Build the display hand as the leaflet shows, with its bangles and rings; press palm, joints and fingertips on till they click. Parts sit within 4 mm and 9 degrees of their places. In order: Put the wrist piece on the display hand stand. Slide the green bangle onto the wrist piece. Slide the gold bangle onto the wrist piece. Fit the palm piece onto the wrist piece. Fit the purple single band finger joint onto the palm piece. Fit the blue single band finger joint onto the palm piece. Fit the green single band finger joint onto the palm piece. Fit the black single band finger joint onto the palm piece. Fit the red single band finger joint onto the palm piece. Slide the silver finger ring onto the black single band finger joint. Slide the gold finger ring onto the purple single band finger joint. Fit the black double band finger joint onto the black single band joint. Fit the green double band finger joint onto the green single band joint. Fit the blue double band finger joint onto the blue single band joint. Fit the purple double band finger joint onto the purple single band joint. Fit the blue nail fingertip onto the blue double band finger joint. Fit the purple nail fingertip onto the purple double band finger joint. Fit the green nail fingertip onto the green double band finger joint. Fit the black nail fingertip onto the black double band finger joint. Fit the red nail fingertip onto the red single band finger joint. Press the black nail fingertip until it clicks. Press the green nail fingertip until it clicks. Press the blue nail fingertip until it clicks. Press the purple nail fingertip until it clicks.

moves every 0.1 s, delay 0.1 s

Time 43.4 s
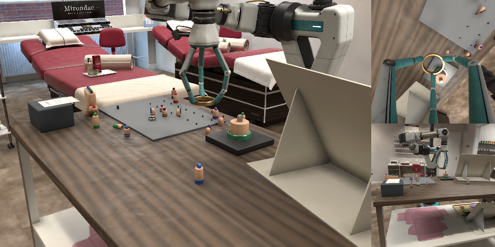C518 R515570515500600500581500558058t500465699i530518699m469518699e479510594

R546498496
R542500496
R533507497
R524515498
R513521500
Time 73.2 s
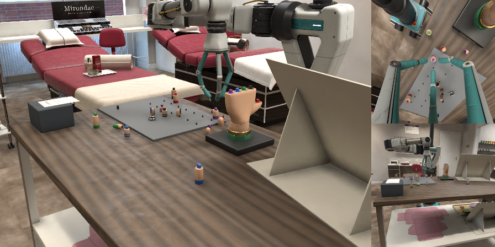C518 R522582563500600500420500440034t500477700i520512700m480512700e476522637

R501524500
R501523500
R502518500
R502514500
R502509500
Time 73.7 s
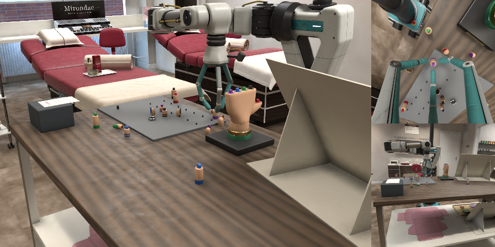C518 R522592564500600500420500440034t500477700i520512700m480512700e476526638

R502506500
hold
R501501500
hold
hold
hold
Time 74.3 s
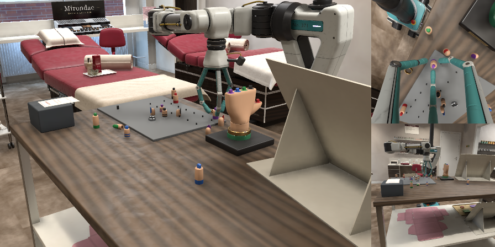C518 R522594564500600500420500440034t500477700i520512700m480512700e476527638

R502499500500514500500
R502499500500527500500
R501499499500537500500
R501499499500539500500e501497504
R501499499500540500500
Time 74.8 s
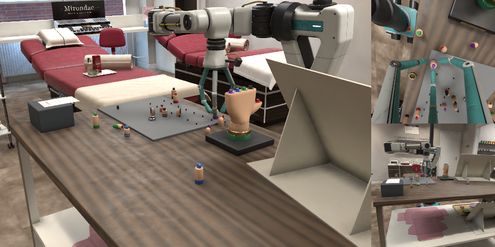C518 R522594564500600500403500474034t500477700i520512700m480512700e476527638

R501498500500537500500t500503500i498499500m502499500
R501498500500526501500t500505499i494497499m506497499
R500499499t500502500i498499500m502499500
hold
hold
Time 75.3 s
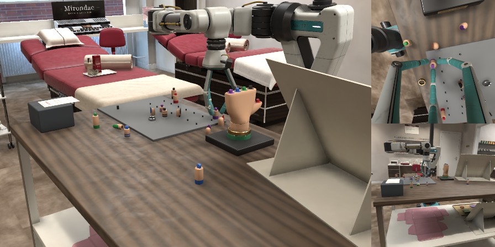C518 R522594563500600500400500509027t500480699i517510699m483510699e476527638

hold
Rt500502499i497498499m503498499
Rt500507498i491495497m509495497
Rt500502499i497498499m502499499
Rt500506499i493496498m507496498
Rt500513496i485491494m516491494
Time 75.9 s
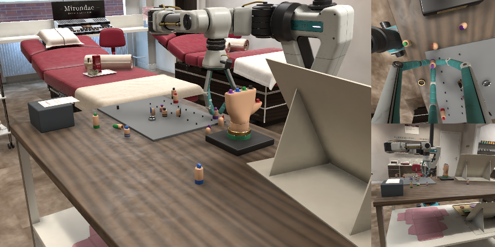C518 R521594563500600500400500509019t500483698i513507698m487508698e476527638

Rt500520493i476486489m524486489
Rt500523490i472484486m528483486
Rt500522491m527483487
Rt500523490i472483485m528481485
Rt500523491i471482485
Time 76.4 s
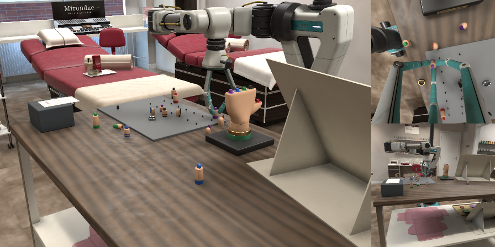C518 R521594563500600500400500509013t500487697i510506697m490508697e476527638

hold
Rm529480485
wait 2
R502494500
R502489500
R503481500
R503475500m528479485
R502476500500498500500
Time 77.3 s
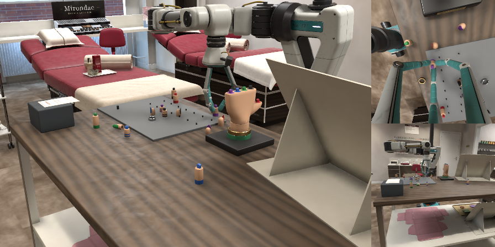C518 R522590563500600500400500509013t500487697i510506697m490508697e476524638

R501481500501496500500
R501483500501491500500
R501479499500487500500
R501473499500483500500
R502468499500480500500e501486502
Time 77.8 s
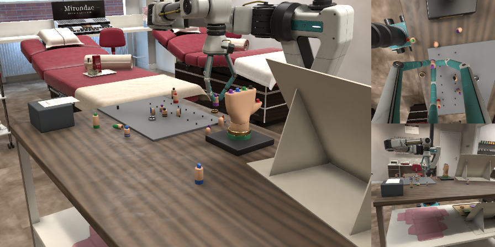C518 R522581563500600500400500497013t500486697i509506697m489507697e476521637

R501465498500478500500
R501464497500477500500
R502464495500477500500
R503465493500477500500
R503466490500477500500i472482485m528478484e501484489
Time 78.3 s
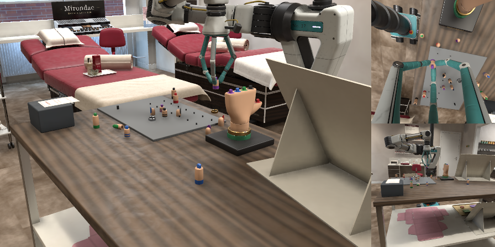C518 R521566562500600500407500463013t500486697i509506697m489507697e476514633

R503468486500477500500
R503469482500477501500e503472488
R504472479500477501500i474483486e505470486
R504476475500477501500
R505481473500477500500e502485478
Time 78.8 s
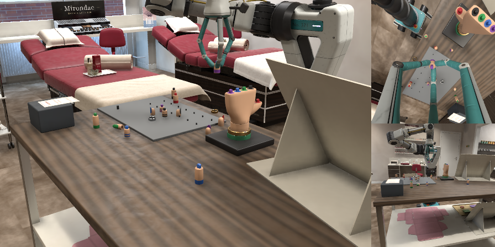C518 R522552555499600500426499433012t500486697i508506697m489508697e477503625

R504485469500477500500e504483476
R505488467499477500500i475482486m528477484e505483477
R506491466499477500500
R505493465499477500500
R505496465500477500500
